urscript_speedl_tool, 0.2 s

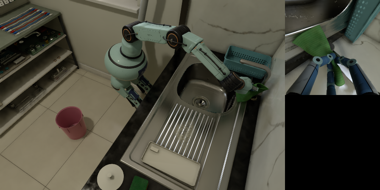R 597 788 709, 73 58 37, 51 -82 26, 7, tips 0 1 146, -5 15 143, -17 2 141. Base. Camera 1714, -1 77 64, 100 1 0

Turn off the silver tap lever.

speedl(in_tool([-0.010, -0.033, -0.056, 0.00, 0.00, 0.00]), a=5)
rq_move(225)
set_thumb([0.000, 0.000, 0.000])
set_index([0.000, 0.000, 0.000])
set_middle([0.000, 0.000, 0.000])
set_base([0.000, 0.000, 0.00])
